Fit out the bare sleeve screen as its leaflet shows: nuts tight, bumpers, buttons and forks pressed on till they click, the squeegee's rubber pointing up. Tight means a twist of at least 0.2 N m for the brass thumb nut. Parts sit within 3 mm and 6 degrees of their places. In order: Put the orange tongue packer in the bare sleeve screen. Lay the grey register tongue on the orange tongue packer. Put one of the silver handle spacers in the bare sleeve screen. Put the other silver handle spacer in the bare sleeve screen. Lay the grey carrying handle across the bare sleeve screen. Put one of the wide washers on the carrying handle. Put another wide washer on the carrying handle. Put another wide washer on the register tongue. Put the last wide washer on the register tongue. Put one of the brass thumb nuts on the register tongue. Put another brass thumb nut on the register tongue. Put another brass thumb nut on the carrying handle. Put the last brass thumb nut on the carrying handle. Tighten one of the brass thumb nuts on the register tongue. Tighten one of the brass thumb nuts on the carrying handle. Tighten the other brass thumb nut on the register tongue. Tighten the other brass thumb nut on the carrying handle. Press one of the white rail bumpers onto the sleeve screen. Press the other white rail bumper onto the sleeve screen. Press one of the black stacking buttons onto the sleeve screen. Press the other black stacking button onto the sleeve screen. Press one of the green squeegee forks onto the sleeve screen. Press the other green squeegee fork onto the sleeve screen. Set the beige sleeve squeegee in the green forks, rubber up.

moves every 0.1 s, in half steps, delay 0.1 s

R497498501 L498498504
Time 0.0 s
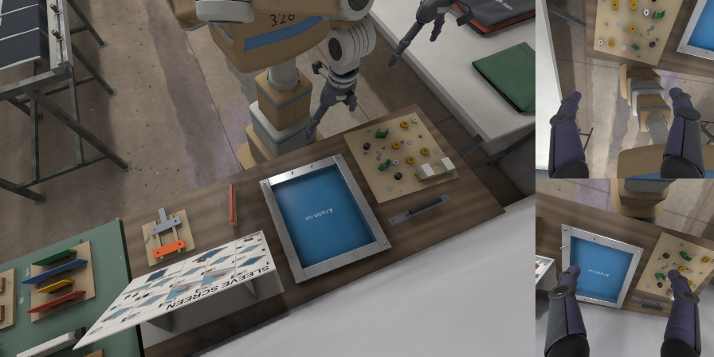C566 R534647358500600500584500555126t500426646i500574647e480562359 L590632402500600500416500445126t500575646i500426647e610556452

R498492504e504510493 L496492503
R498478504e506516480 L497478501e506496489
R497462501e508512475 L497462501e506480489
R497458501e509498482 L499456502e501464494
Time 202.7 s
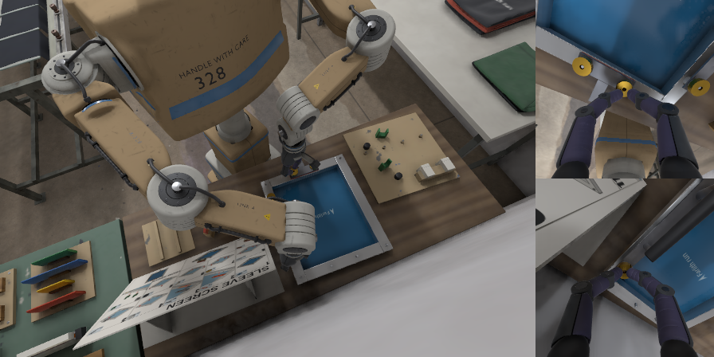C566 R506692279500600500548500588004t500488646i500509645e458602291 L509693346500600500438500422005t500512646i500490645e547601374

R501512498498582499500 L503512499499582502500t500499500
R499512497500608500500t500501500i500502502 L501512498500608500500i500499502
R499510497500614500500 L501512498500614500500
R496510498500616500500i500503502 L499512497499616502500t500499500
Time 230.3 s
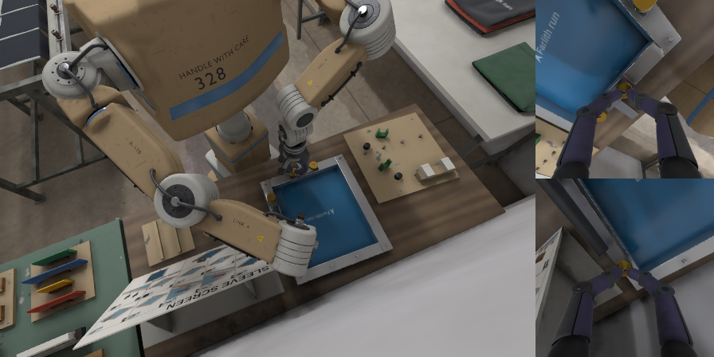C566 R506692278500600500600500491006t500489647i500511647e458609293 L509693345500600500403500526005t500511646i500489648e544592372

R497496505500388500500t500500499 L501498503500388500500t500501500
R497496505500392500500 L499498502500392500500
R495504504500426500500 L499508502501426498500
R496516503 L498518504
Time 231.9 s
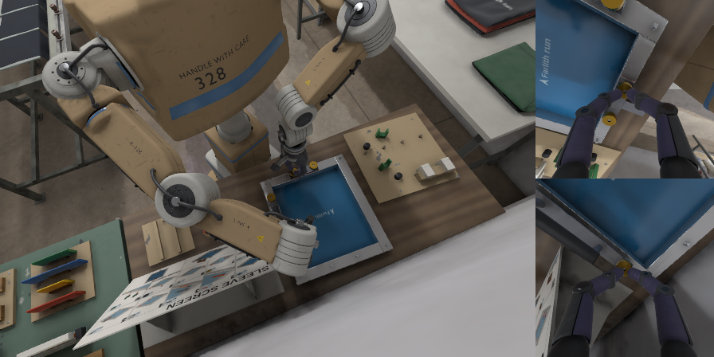C566 R506691278500600499583500444004t500491646i500512647e458609293 L509693345500600500428500569006t500511646i500489648e542588371

R495496504500498500500t500496500i500501499 L501498503500498500500t500502500i500499499
R496496503500464500500t500485500i500512500 L501498503500472500500t500513500i500487499
R496496503500420500500 L501498503500438500500
R497496505500398500500 L500498504500418500500
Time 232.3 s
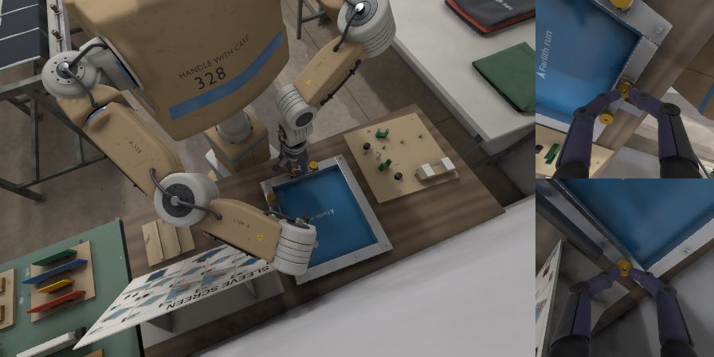C566 R506691278500600500596500471022t500479646i500518647e458609293 L509693345500600501414500551022t500520646i500482646e543590371

R497496505500394500500i500505500 L498498504498414499500
R497496505500394500500 L498498504498416499500
R497498505500390500500 L499498502500414500500
R498498504500390500500 L499498502500414500500
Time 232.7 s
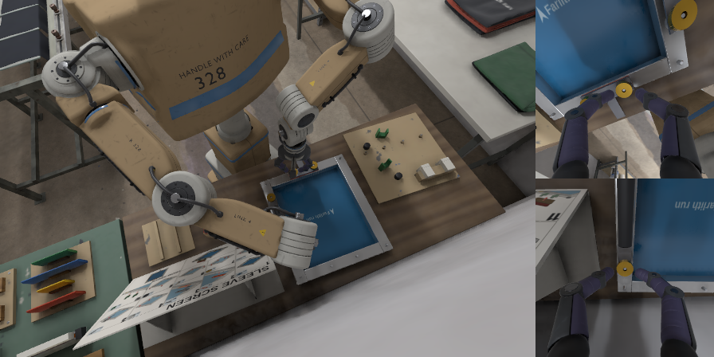C566 R506691278500600500587500550031t500476646i500523647e458607292 L509693345500600500401500489031t500524646i500477646e545594372

R496496503499396502500 L501498503500418500500
R495496504499430502500 L501498503500444500500
R497496505500472500500
hold
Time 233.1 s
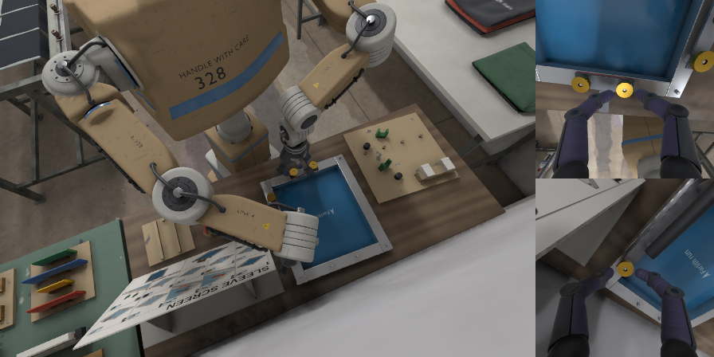C566 R506691278500600500550500586031t500476646i500523647e458606292 L509693345500600500414500450031t500524646i500477646e546597373

hold
R497500505t500505500i500495500 L498502504t500495500i500504500
R497512505 L500512504499500497500
R498518504t500505500i500495500 L500520504t500495500i500504500
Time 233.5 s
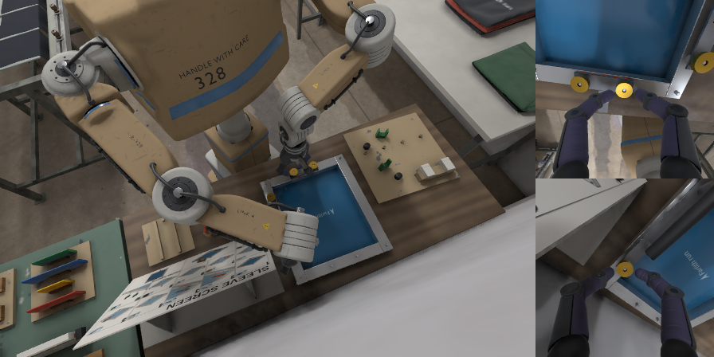C566 R506693278500600500551500586025t500479646i500520647e459606292 L509694345500600500413501450025t500520646i500479646e546598373

R496514503t500505500i500495500 L500516504t500495500i500504500
R495506504t500502499i500497499 L501508503t500498500i500501500
R495502504t500506498i500490497 Lt500494498i500508498
Rt500509496i500484494 L501500503t500490496i500513495
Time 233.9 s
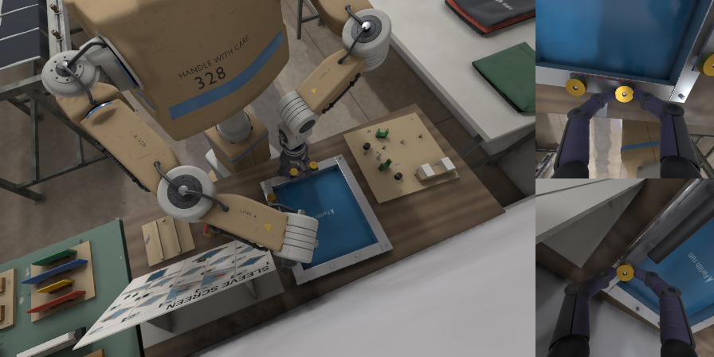C566 R506695278500600500551500586022t500481646i500519647e459607293 L509697345501600500413501450022t500519646i500480647e545600373

Rt500511496i500483493 Lt500488495i500516494
Ri500483493
Ri500483494 Li500516494
hold
R497498505500488500500t500506498i500490497
R497498505500456500500t500501500i500498500
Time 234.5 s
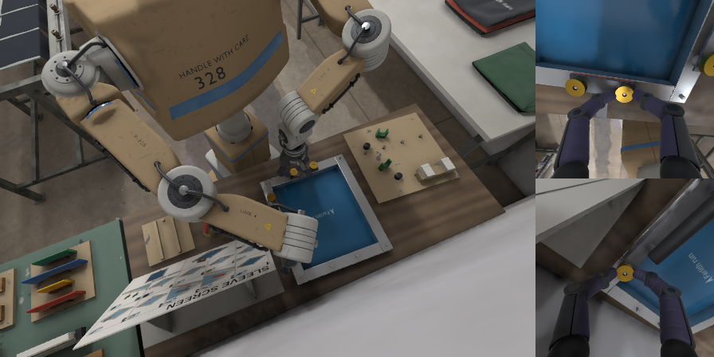C566 R506695278500600500548500588021t500481645i500519646e459607293 L509697346501600500413501450021t500518646i500481646e545600373

R495498504500440500500t500498500i500502500
R496498503500462500500t500498500
R498496504500488500500i500502500
hold
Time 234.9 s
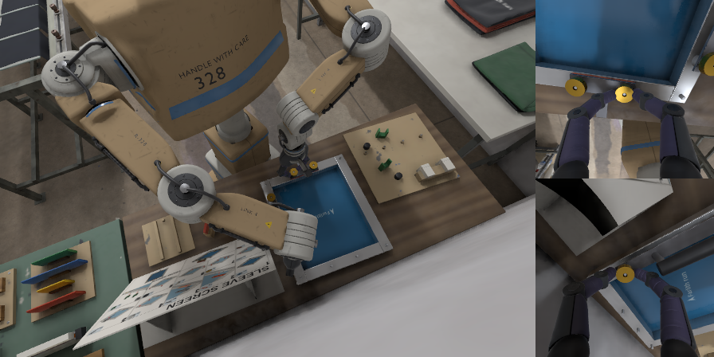C566 R506695278500600500522500598025t500479646i500521647e459607293 L509697346501600500413501450021t500518646i500481646e545600373

hold
Rt500504500i500495500 L501498503500524500500t500485494i500521492
L501498503500548500500t500475488i500535482
Ri500495500 L501498503500558500500t500466480i500545471
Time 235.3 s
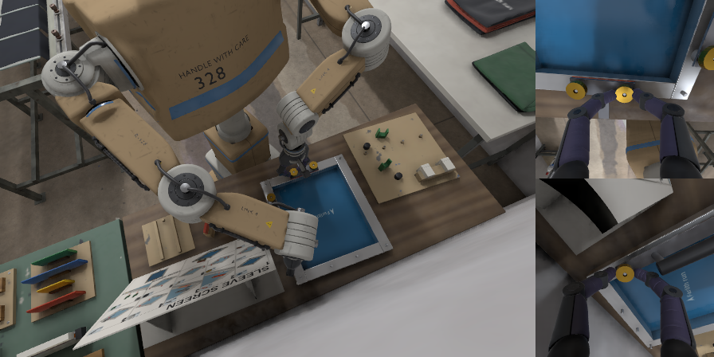C566 R506695278500600500521500598022t500481646i500520647e460607293 L509697345501600500406501466019t500518646i500482646e545599373

R498496504500504500500t500505498i500490496 L498498504500560500500
R498496504500524500500t500518492i500472486 L498498504500560500500
R497496505498548499500t500530484i500457473 L498496504500560500500i500544471
R497496505498558499500t500532482i500455469 L499496502500560500500
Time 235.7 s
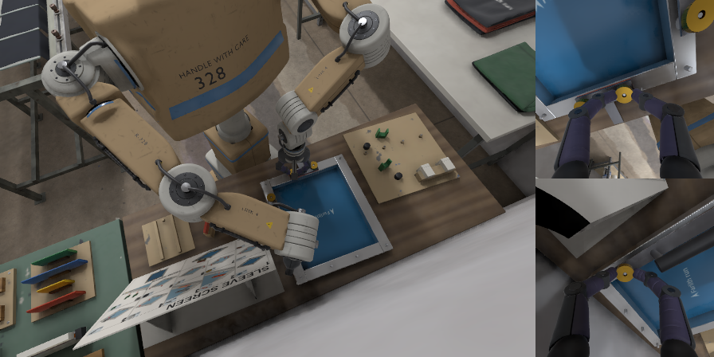C566 R506695278500600500534500594019t500482645i500518646e460607294 L509697345501600500400501504018t500517645i500482646e544597372

R495496504500558500500t500532481i500455469 L499496502502558501500
R495496504500560500500i500455470 L498496504502558501500
R498496504500556500500t500532482 L498496504499556502500
R498494504500542500500 L498496504499538502500
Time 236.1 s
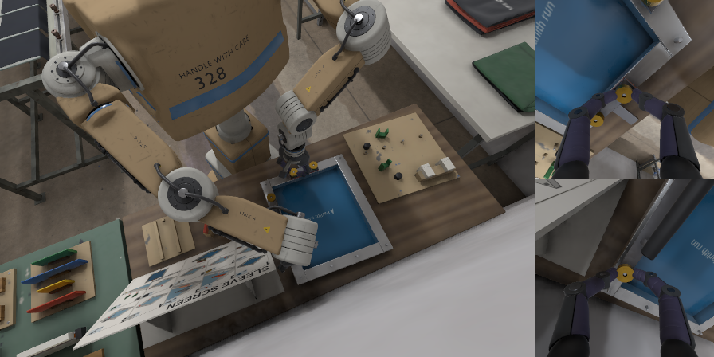C566 R506696278500600500570500571018t500483645i500517646e459608294 L509697345501600500411501545018t500517645i500482646e542593371

R497494505500528500500 L498496504500520500500
R495496504500496500500 L499498502500496500500
hold
hold
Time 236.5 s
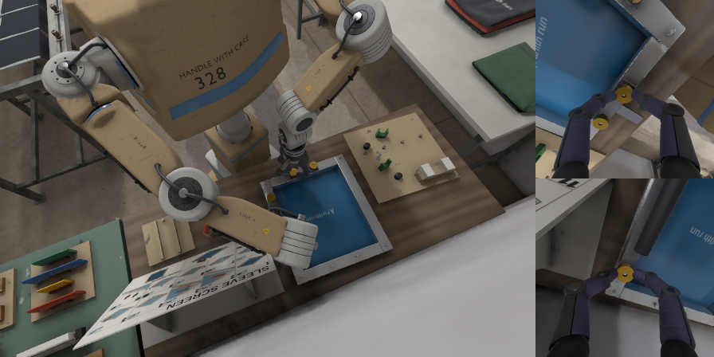C566 R506696278500600500577500564018t500483645i500517646e459609294 L509697346500600500415500553018t500517645i500482646e542592371

hold
hold
R497496505500516500500
R497496505500532500500
R497496505498540499500
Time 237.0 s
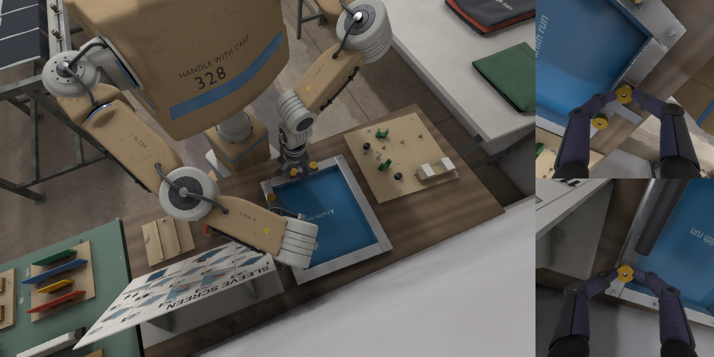C566 R506696278500600501581500558018t500483645i500517646e460609294 L509697346501600500415500553018t500517645i500482646e542593371

R495496504500500500500 L499498502500500500500
hold
hold
hold
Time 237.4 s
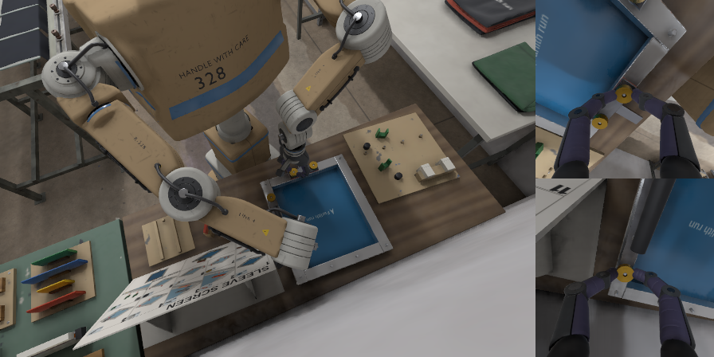C566 R506696278500600501583500556018t500483645i500517646e460609294 L509697345501600500415500552018t500517645i500482645e542593371

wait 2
L498498504
R496496507 L499498506500500500500
R494496511 L497498510
R492496516 L495498513
R491496518 L493498517
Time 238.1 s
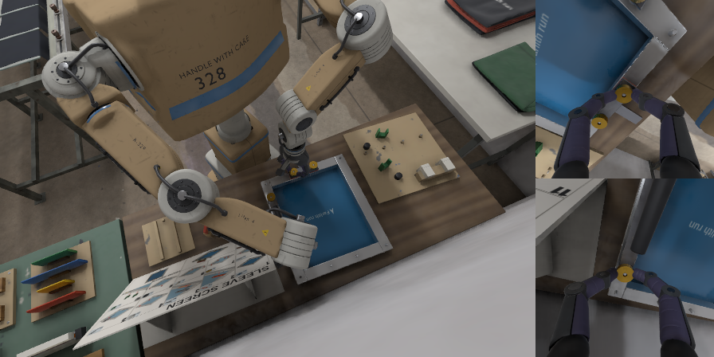C566 R506696279500600501583500556018t500483645i500517646e458610293 L509697346501600500414501552018t500516645i500482646e542593371

R493496519 L492498516
R493496517 L493498514
R495496513 L494498511
hold
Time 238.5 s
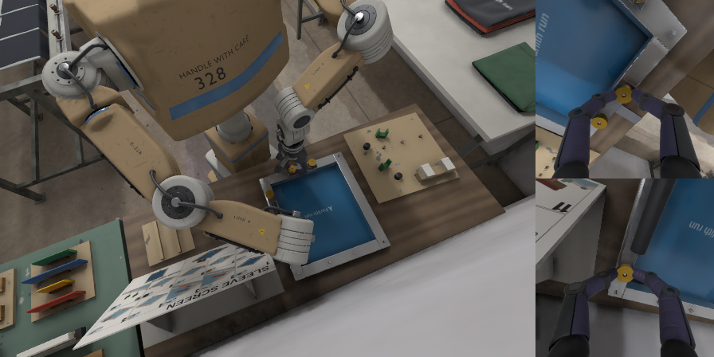C566 R505696281500600500583500556018t500483645i500517646e456611292 L508697349501600500414501552018t500516645i500482646e543593371

L497498505
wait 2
Rt500523489i500466482 Lt500476488i500534482
R497496505t500507497i500489496 L498498504t500493498i500511497
Rt500499500i500501500 L499496502500500500500t500501500i500499500
R498494504t500497500i500503500 Lt500504500i500497500
R498490504t500495500i500506500 L501494503t500506500i500496500
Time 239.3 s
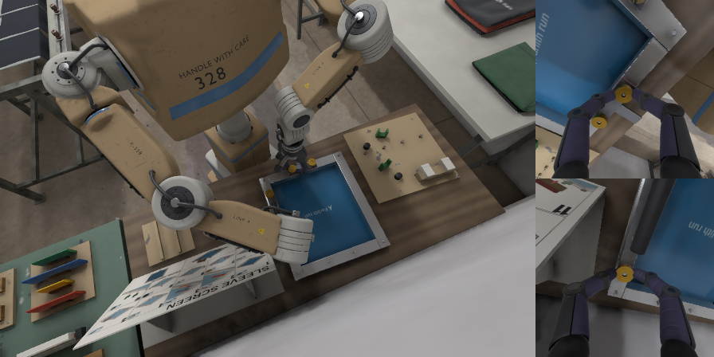C566 R505695281500600501583500555023t500480645i500519646e456611292 L508697349501600500414501552023t500519645i500479646e543593371

R498474504t500492500i500508500 L503484504t500511500i500491500
R502456505t500492500 L511474506500496500500i500491500
R503448511t500496501i500504501 L533474515500486500500i500494500
R504448522i500501500 L552478525500474500500
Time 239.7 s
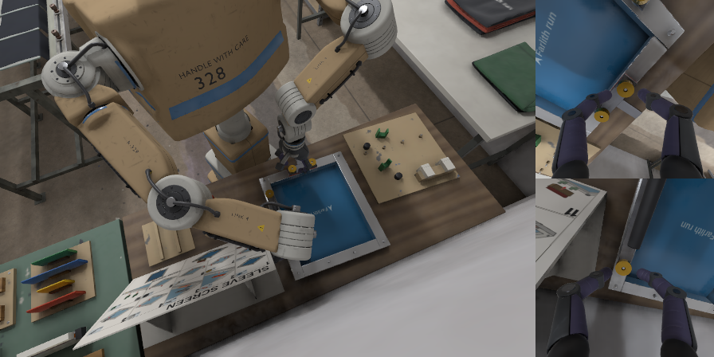C566 R506688282500600500583500555038t500472645i500526646e456606290 L511693350501600500412501548042t500529646i500471646e546589373

R490452549 L558484528500466500500
R474458577t500501500 L556488527500464500500
R459466591 L551492524500464500500
R452470592 L547494522500462500500
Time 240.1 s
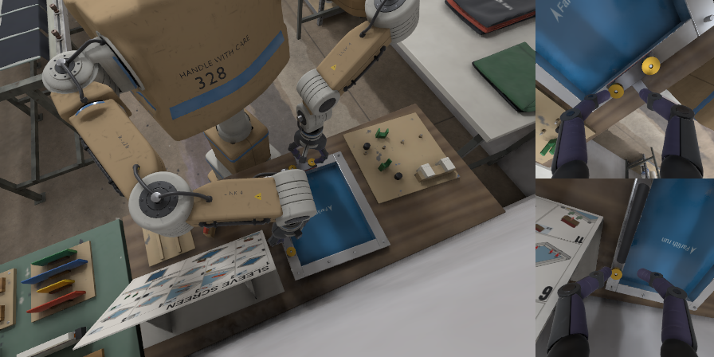C566 R502679296500600500583500555037t500473646i500526646e452597285 L524690355500600500403500523043t500530646i500471646e558588380

R449476580 L545494521500462500500
R446480564 L544494520500464500500
R438482545 L544494520500464500500
R427482527 L544494520500464500500
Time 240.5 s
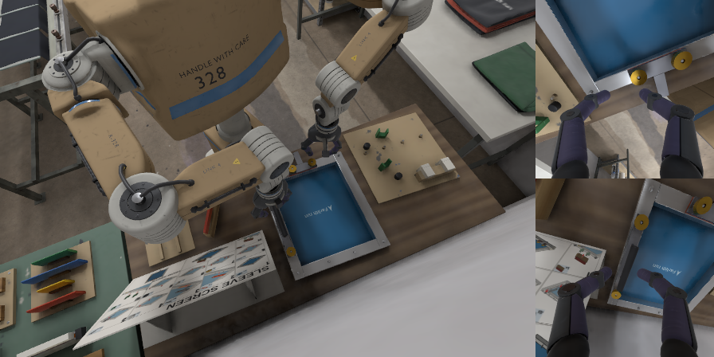C566 R490675310500600500583500555037t500473646i500526646e448593282 L534690359500600500400500495043t500530646i500471646e566587388

R418484507 L544494520500464500500
R410486487500500500500 L545494521501462498500
R406488469 L549494523501462498500
R405490457 L552494522500464500500
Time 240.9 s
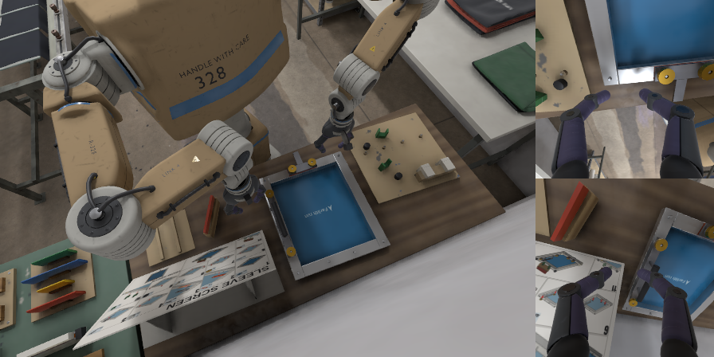C566 R471672307501600499583500555037t500473646i500526646e434591274 L544689364500600500406500467043t500530646i500471646e572587396

R407490454 L552494522500468500500
R409490455 L549494523500472500500
R417490459 L537494519500482500500
R430492466 L525496513500490500500
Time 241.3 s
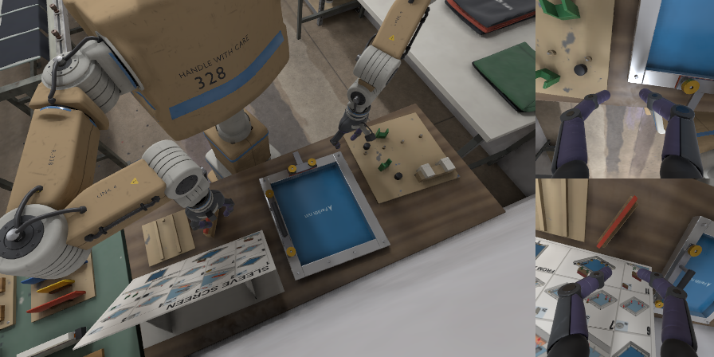C566 R452671297501600500583499555037t500473646i500526646e410589270 L554688368500600500414500449043t500530646i500471646e577587405

R453494478 L512496506
R472496488
hold
R497496501
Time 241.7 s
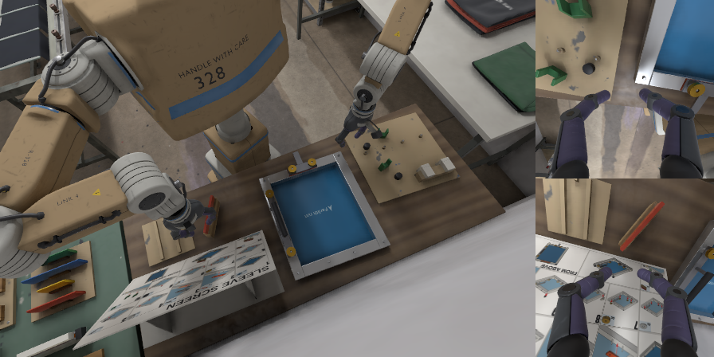C566 R444670294501600500583500555037t500473646i500526646e400589270 L556688368500600500415500448043t500530646i500471646e578586406

hold
L498498504
B500500499
L498498504498498499500 B499502492
L499498502 B497504479
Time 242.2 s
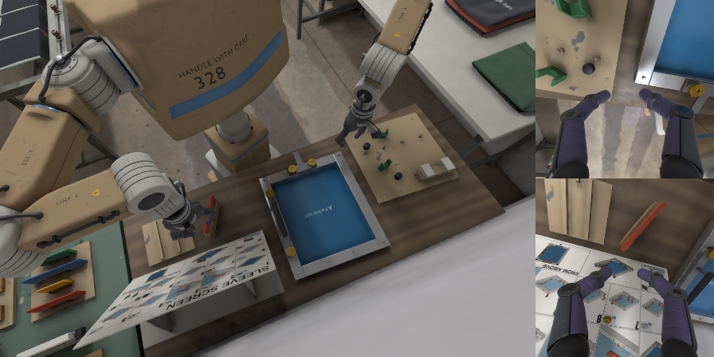C566 R444670294500600500584500555037t500473646i500526646e399588271 L556688368500600500415500448043t500530646i500471646e578586405

L501498503500500500500 B495507465
B494510452
B493512442
B491514434
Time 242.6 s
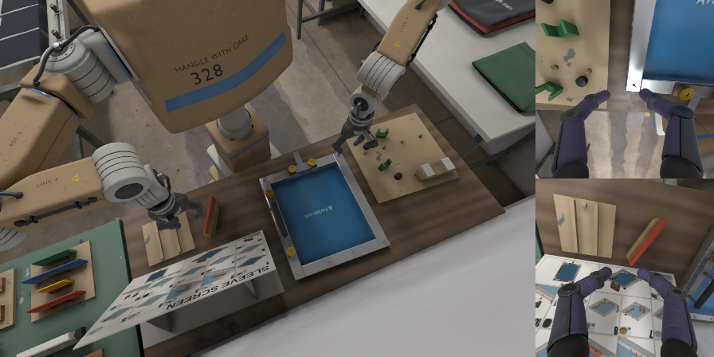C566 R431670301500600500591500542037t500473646i500526646e384588285 L553688359500600500408500460043t500530646i500471646e580586393

R501498503 B490515429
B491515427
B491515427
L499498502 B491514431
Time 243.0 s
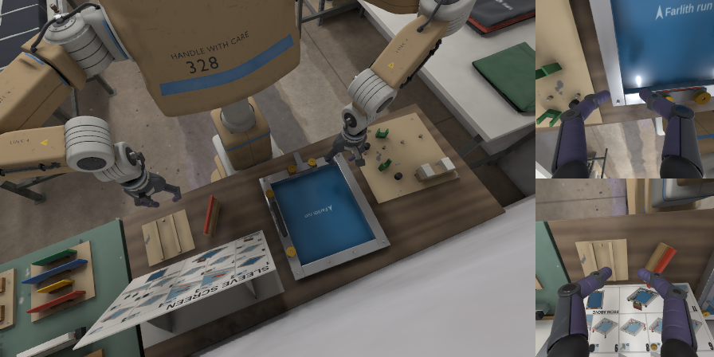C566 R414670316500600500598500522037t500473646i500526646e365589310 L545688346500600500402500481043t500530646i500471646e579586374

B492513437
B493511446
B494509458
B496506472
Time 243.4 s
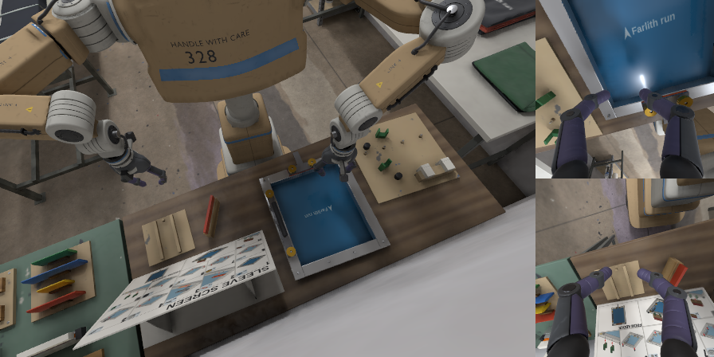C566 R404670330500600500600500506037t500473646i500526646e354589332 L538688338500600500400500497043t500530646i500471646e576586359

B498503486
hold
hold
hold
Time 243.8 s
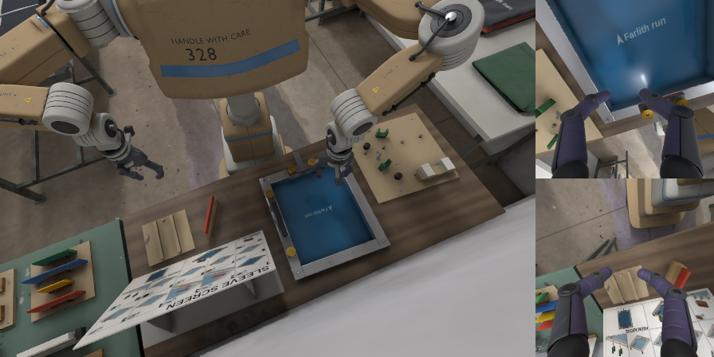C566 R403670332500600500600500503037t500473646i500526646e353589335 L537688337500600500400500500043t500530646i500471646e575587357

hold
L507498504
L527498505500498500500
L552498509
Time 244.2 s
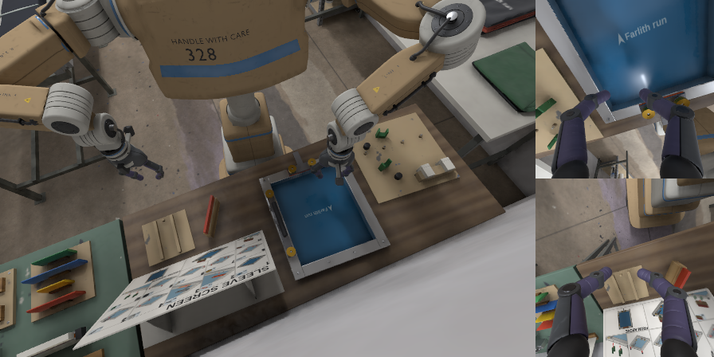C566 R403670332500600500600500503037t500473646i500526646e353589335 L539688337500600500400500499043t500530646i500471646e577586358

L582500511500496500500
L604500513500492500500
L610500514500490500500
L609500516500490500500
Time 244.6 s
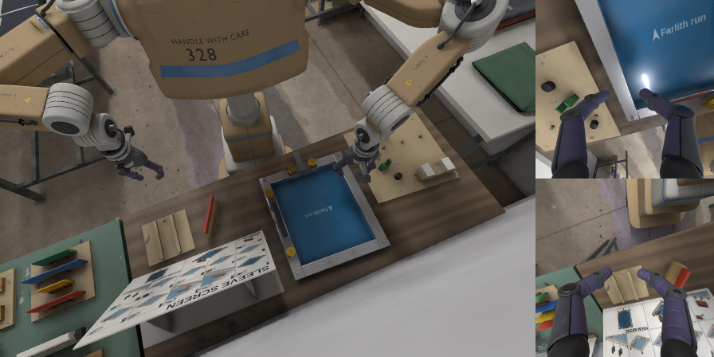C566 R403670332500600500600500503037t500473646i500526646e353589335 L559689339500600500400500494043t500530646i500471646e590586370

L607500515498490499500
L610498514498488499500
L607498515500488500500
L609500516501488498500
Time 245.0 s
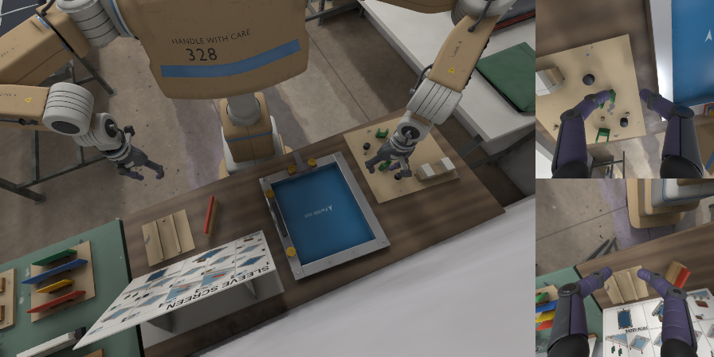C566 R403670332500600500600500503037t500473646i500526646e353589335 L583689342499600500401499486043t500530646i500471646e599586383

L608500513499488497500
L608500513499488497500
L607498515501490498500
L607498515501490498500
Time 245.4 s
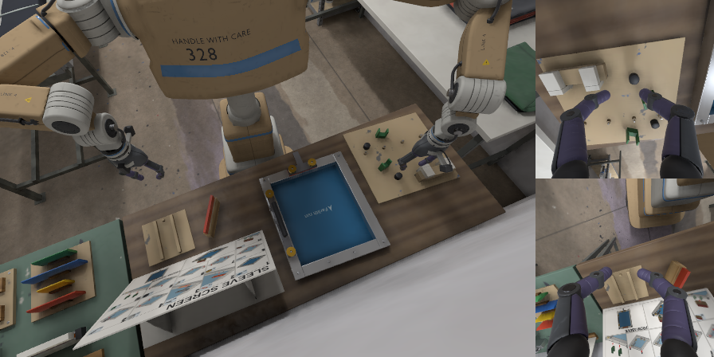C566 R403670332500600500600500503037t500473646i500526646e353589335 L607689345499600500403499478043t500530646i500471646e603587389

L605500514498490499500
L599502513498492499500
L584504512499494497500
L562506507
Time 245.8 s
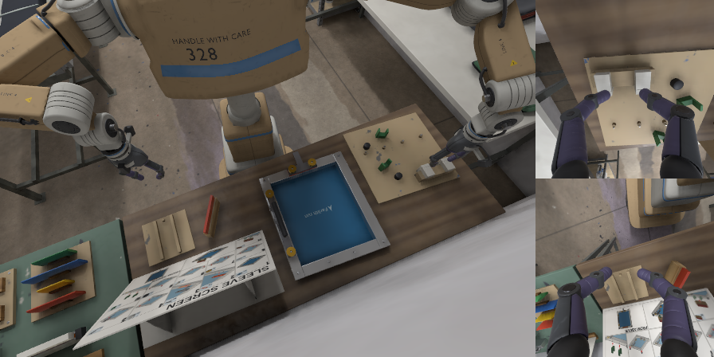C566 R403670332500600500600500503037t500473646i500526646e353589335 L628691347499600500404499472043t500530646i500471646e602591387

L534508504499498497500
L512510502
hold
hold
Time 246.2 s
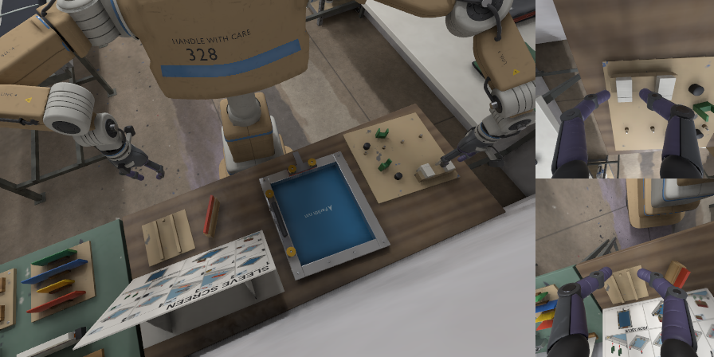C566 R403670332500600500600500503037t500473646i500526646e353589335 L633693348499600500404499471043t500530646i500471646e600594384

hold
Lt500499500i500502500
L498506504t500496500i500504500
L499520502501498498500
L499524502t500496500i500504500
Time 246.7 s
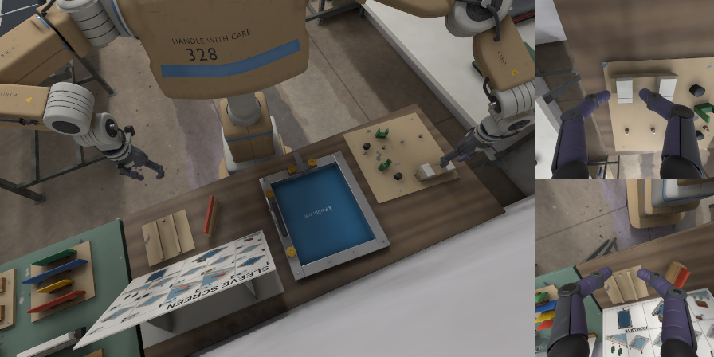C566 R403670332500600500600500503037t500473646i500526646e353588335 L634694348500600500404500471040t500529645i500472646e600595384

L497518501t500496500i500504500
L496510503i500504500
Lt500496500i500504500
Lt500496500i500504500
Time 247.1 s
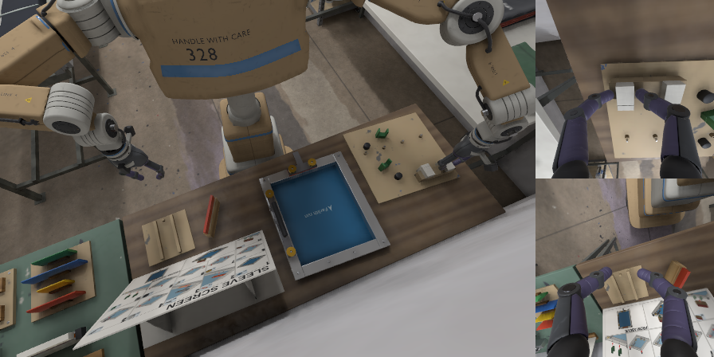C566 R403670332500600500600500503037t500473646i500526646e353589335 L634699348500600500405500470029t500523645i500477646e599599382

L498496504i500504501
Lt500496501i500504501
Lt500499500i500502499
Lt500492497i500512495
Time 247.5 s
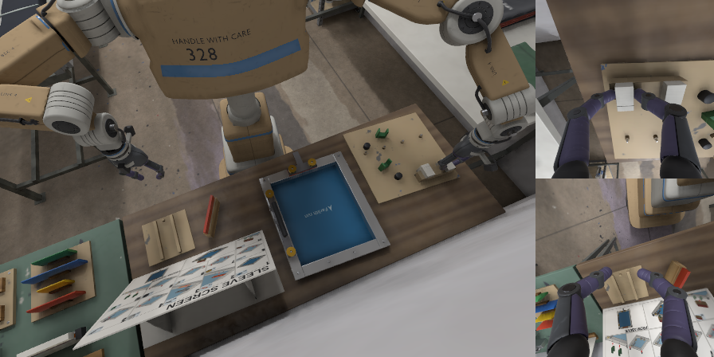C566 R403670332500600500600500503037t500473646i500526646e353589335 L634698348500600500405500470024t500520646i500480647e599599383

Lt500485494i500522490
L496494503t500482492i500527487
L496490503i500526488
L497482501t500481492i500527488
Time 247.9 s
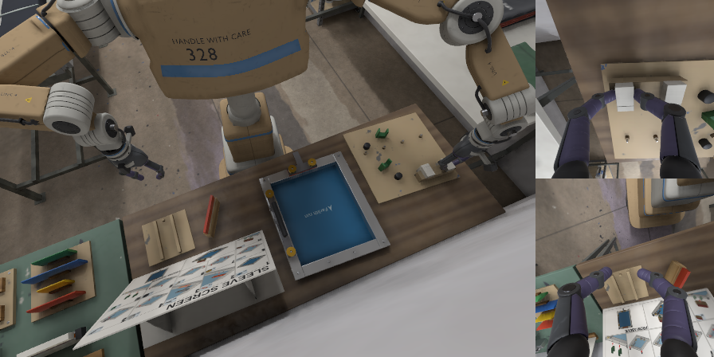C566 R403670332500600500600500503037t500473646i500526646e353589335 L634698348500600500405500470020t500519645i500482646e599598383

L497476501
L496468503
L496458503
L480450503
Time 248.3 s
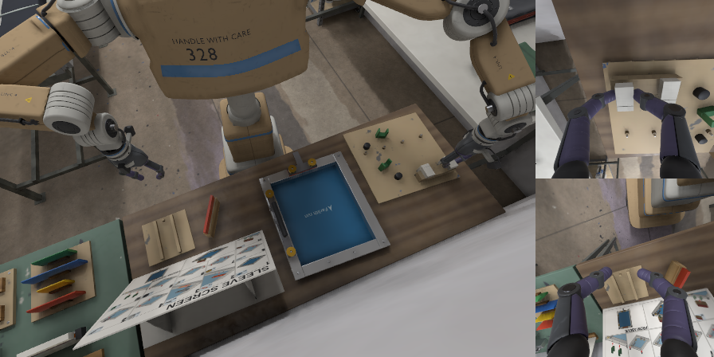C566 R403670332500600500600500503037t500473646i500526646e353589335 L634694348500600500405500470020t500518645i500482646e600595384

L459446501
L430456500
L408472499
L395484497
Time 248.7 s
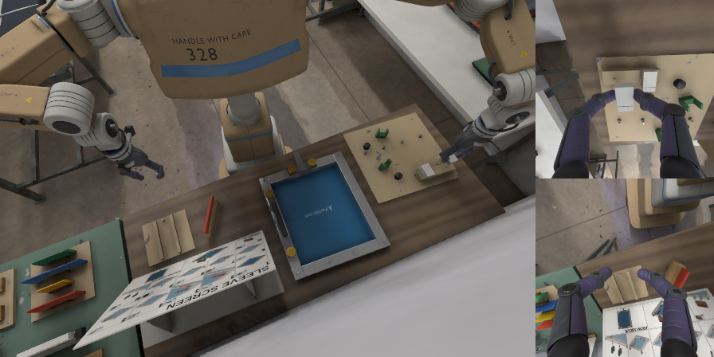C566 R403670332500600500600500503037t500473646i500526646e353589335 L623684347501600499405501470020t500518645i500482646e604586392

L391490497501500503500
L391494497
L389496496
L386498497
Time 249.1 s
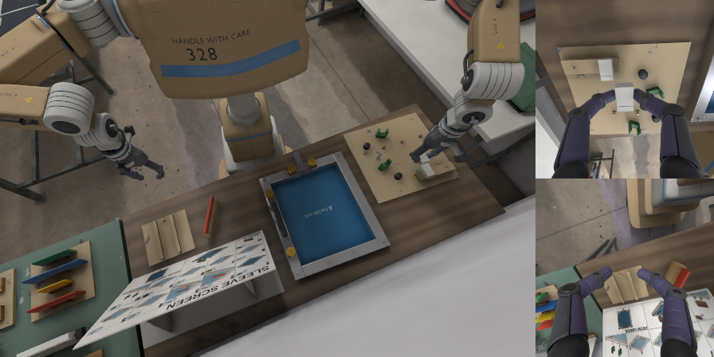C566 R403670332500600500600500503037t500473646i500526646e353589335 L600683346501600500405501470020t500518645i500482646e604585392

L386498497
L389498496
L391498497499498502500
L389498496
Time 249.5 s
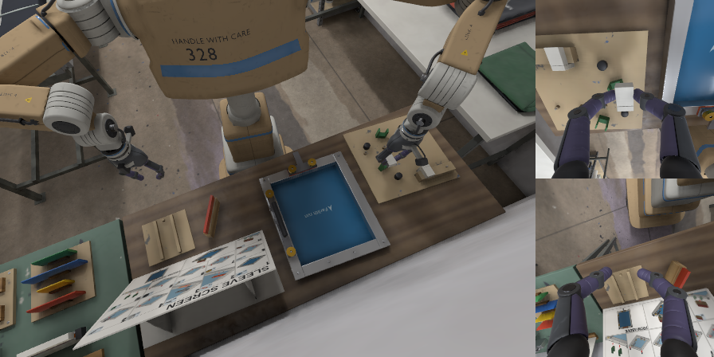C566 R403670332500600500600500503037t500473646i500526646e353589335 L576683345501600500405501470020t500518645i500482646e599586383

L391496497
L392496496
L391498497
L394498496
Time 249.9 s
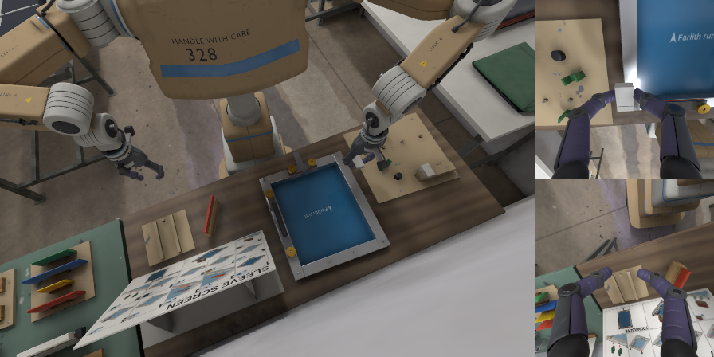C566 R403670332500600500600500503037t500473646i500526646e353588335 L552683344500600499405500469020t500518645i500482646e589587368

L389496496502498501500
L391496497
L393498498
L394498496
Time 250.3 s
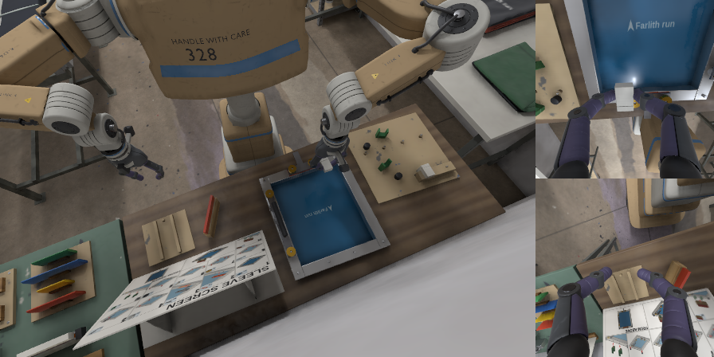C566 R403670332500600500600500503037t500473646i500526646e353588335 L531683343501600500405501469020t500518645i500482646e575588357

L394498496
L394498496
L395500497
L400508497
